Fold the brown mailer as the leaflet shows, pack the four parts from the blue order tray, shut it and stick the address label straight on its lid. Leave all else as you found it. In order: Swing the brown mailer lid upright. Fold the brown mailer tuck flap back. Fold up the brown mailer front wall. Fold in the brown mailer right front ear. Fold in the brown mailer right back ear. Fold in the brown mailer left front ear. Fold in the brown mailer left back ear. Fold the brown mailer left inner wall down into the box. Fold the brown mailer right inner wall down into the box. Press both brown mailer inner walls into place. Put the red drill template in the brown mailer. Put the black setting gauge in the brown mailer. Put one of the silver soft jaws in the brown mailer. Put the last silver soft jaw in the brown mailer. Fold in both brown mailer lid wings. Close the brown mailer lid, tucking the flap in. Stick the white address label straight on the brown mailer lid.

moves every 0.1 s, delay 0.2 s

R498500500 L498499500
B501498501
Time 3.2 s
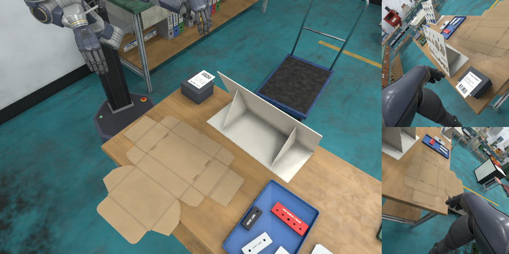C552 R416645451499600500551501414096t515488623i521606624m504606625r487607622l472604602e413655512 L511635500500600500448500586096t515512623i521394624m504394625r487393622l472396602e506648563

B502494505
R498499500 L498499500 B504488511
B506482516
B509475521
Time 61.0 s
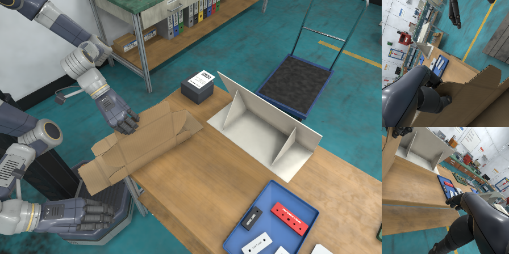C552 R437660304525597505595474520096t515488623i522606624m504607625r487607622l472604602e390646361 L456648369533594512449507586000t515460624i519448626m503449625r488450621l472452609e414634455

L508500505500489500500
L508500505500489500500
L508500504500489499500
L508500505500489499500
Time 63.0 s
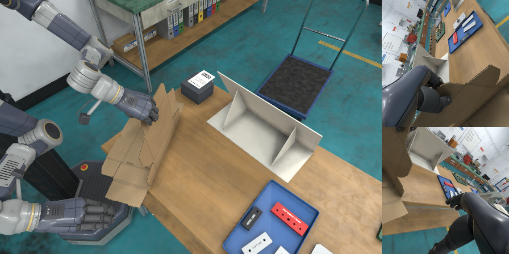C552 R437660304525597505595474520096t515488623i522606624m504607625r487607622l472604602e390646361 L470649378519594529407508537000t515460624i519448626m503449625r487450622l472452609e418629443

L498499504500492500500
L498499504500492500500
L497499503500492500500l502500500
L497499504500493500500
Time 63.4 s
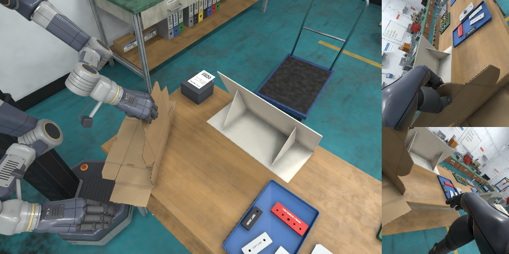C552 R437660304525597505595475520096t515488623i522606624m504607625r487607622l472604602e390646361 L469648379516594531403508525000t515460624i519448626m503449625r487450622l471452609e418629441

L498500504500493500500
L498500504500492500500
L498499504500492500500
L498499503
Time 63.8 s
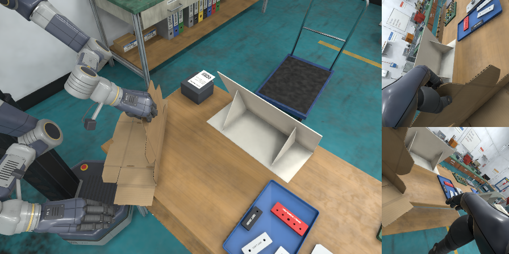C552 R437660304525597505595474520096t515488623i522606624m504607625r487607622l472604602e390646361 L469649380512594533401508514000t515460624i519448626m503449625r487450622l473451609e418628438

hold
Lt501474488l499500500
hold
hold
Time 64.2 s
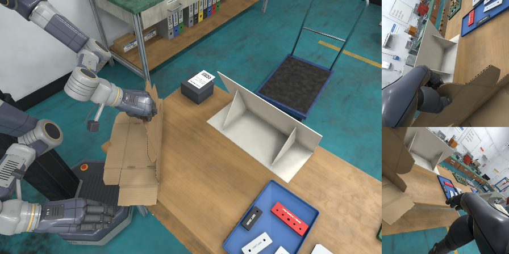C552 R437660304525597505595474520096t515488623i522606624m504607625r487607622l472604602e390646361 L468649381510594534401508508000t515460624i519448626m503449625r487450622l472451609e418628438

hold
L499500502
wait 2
Lt500480492i500515494m501505498l501501500
Lt500493498i500505498m500502499r500501500l501500500
Lt500501500i501499500m500499500r500499500l500499500
Lt500502500i501498500m500498500r500497500l499497500
L499500501t500503500i500497500m500496500r500496500l499496500
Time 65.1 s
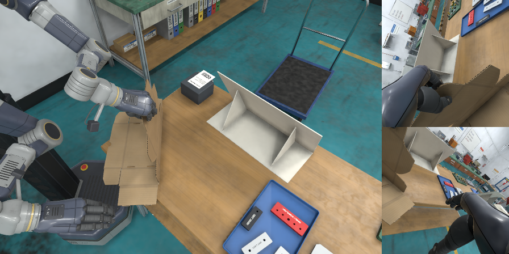C552 R437660304525597505595474520096t515488623i522606624m504607625r487607622l472604602e390646361 L468649381510594534401508508000t514461625i518447626m503448625r487450622l473451609e418628438

Lt500503500i499496500m500496500r500495500l499495500
Lt501511500i500487500m500488500r500490500l500486500
Lt501518500i501484500m500482500r500480500l500476500
Lt500520500i502483500m500480500r500477500l501476501
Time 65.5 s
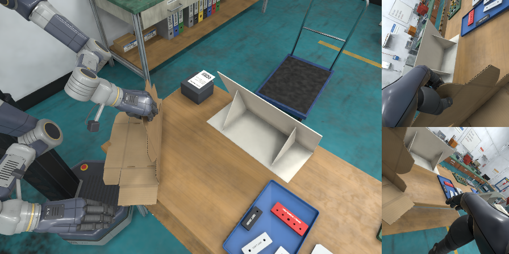C552 R437660304525597505595475520096t515488623i522606624m504607625r487607622l472604602e390646361 L468649381510594534401507508006t514465625i519443626m503444625r487445622l472446609e418628438

Lt500513500i502486500m500485500l501485500
Ll501492499
hold
Ll500498500
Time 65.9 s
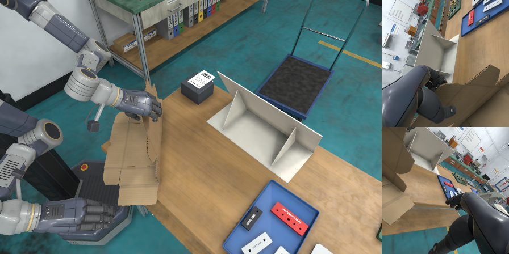C552 R437660304525597505595474520096t515488623i522606624m504607625r487607622l472604602e390646361 L468649381510594534401507508047t515485625i521423626m503422625r487421622l472421610e418628438

Lm501500500
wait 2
L500481494t500504500i500496500m500496500r500496500l500496500
L500463487e514478483
L497461487t500508500i500493500m500493500r500493500l501495500
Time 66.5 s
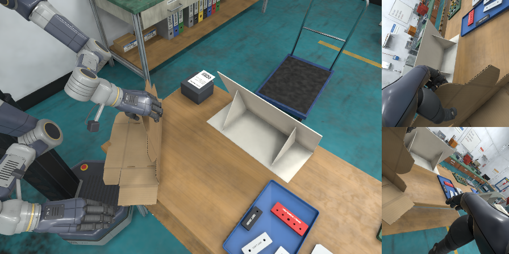C552 R437660304525597505595474520096t515488623i522606624m504607625r487607622l472604602e390646361 L468648381510594534401507508051t515486625i521420626m504420625r487420622l472418609e419626436

L493469492t500504500i500497500m500497500r500497500l500497500
L488480498497503501500t500509500i500492500m500492500r500492500l500495499
L482490503495507502500t500504500i500495500m500495500r500495500l500496499
L470496512493510504500t500510500i500490500m500490500r500490500l500491497
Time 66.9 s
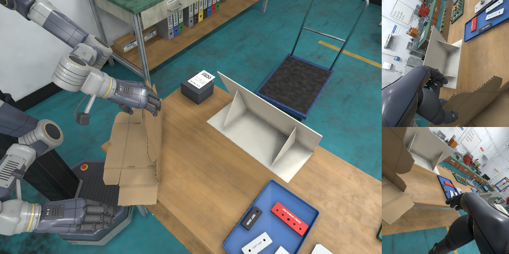C552 R437660304525597505595475520096t515488623i522606624m504607625r487607622l472604602e390646361 L467633375510594533401507509063t515493625i521414626m504414625r487414622l473412609e423620431

L461498519492511505500t500505500i500495500m500495500r500495500l500495498
L465499519493509504500t500510499i500493500m500490500r500490500l500492496
L473499516495507503500t500507499i500493499l499493497e486518513
L477499513496507503500e468527496
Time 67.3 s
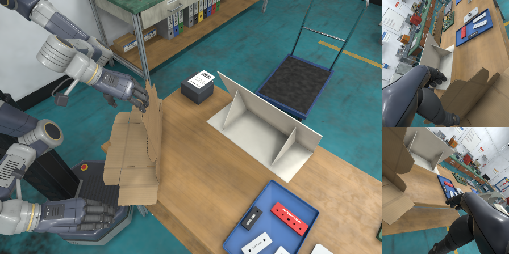C552 R437660304525597505595475520096t515488623i522606624m504607625r487607622l472604602e390646361 L453631381509597521403504523082t515502625i521404626m504405626r487404622l473404607e419628440

L479500514496506502500e455532486
L479502517496507503500t500504499i500496499m500495500r500495500l500495497e462526495
L479502520495510503500i500496499l500496498
L483502520496513502500
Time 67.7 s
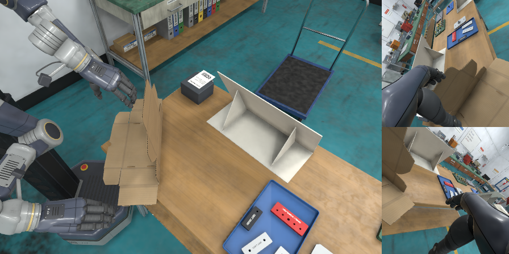C552 R437660304525597505595475520096t515488623i522606624m504607625r487607622l472604602e390646361 L444631387506599513406502533096t515509624i521398625m504398626r487398622l472399604e403640438

L490504517499515501500
L495508514501516500500
L497512512502516499500
L499515511502516498500
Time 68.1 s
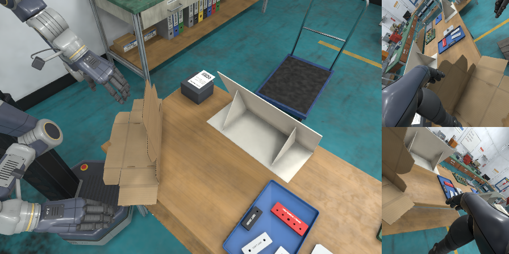C552 R437660304525597505595475520096t515488623i522606624m504607625r487607622l472604602e390646361 L438633394506599508415501552096t515512623i521394624m504394626r487393622l472396602e396645446

L500518512501517498500
L501520512501517499500
L502523511501516499500
L503525510502516499500
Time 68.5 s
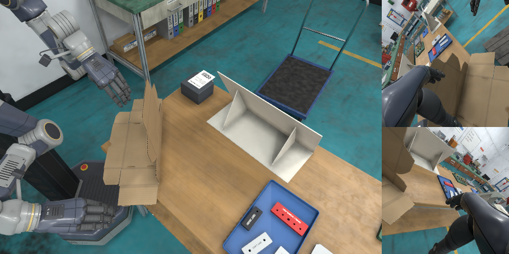C552 R437660304525597505595474520096t515488623i522606624m504607625r487607622l472604602e390646361 L439640399511599508431501572096t515512623i521394624m504394626r487393622l472396602e387650453

L505526509502516498500
L506526508501517498500
L507525507500517499500
L509526506500516499500
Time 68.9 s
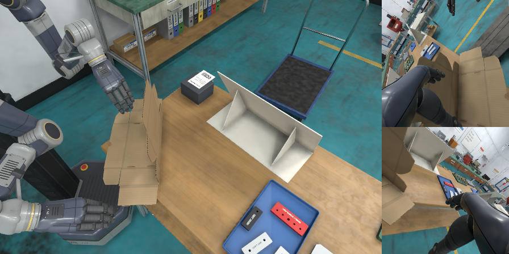C552 R437660304525597505595475520096t515488623i522606624m504607625r487607622l472604602e390646361 L441652403515599508451501587096t515512623i521394624m504394626r487393622l472396602e377652457

L513529506500516499500
L516533506499517500500
L519536505499517500500
L515529503499513499500
